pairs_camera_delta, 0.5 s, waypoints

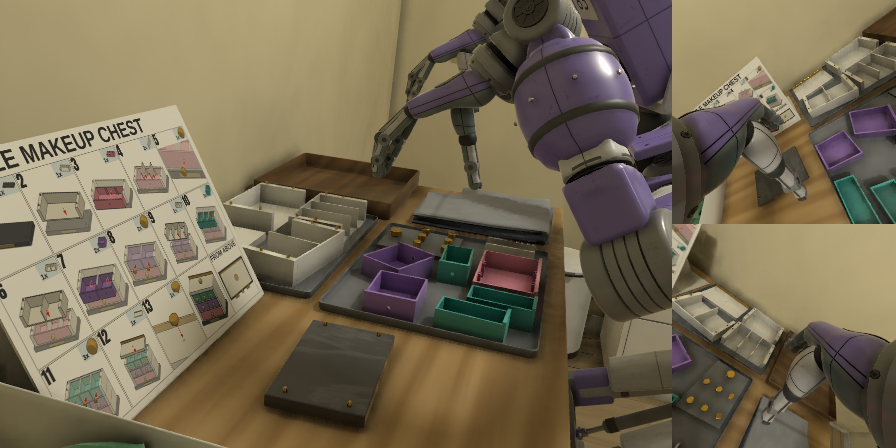R 197 -225 1235, -9 94 32, -95 -18 24, 96, tips 15 -12 123, 21 106 124, 4 106 125, -13 107 122. L 117 -65 848, -9 94 32, 95 18 -24, 96, tips 15 12 123, 21 -106 124, 4 -106 125, -13 -107 122. Base. Camera 426, 9 -94 -32

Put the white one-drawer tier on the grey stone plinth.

R: position x=-5 y=+2 z=+2 rotation rx=-0.1 ry=+0.1 rz=-0.4 thumb thumb_x=+0 thumb_y=+0 thumb_z=+0 | L: position x=-5 y=+2 z=+2 rotation rx=-0.1 ry=+0.1 rz=-0.4 | base forward=+95 left=+0 turn_left=+0.0
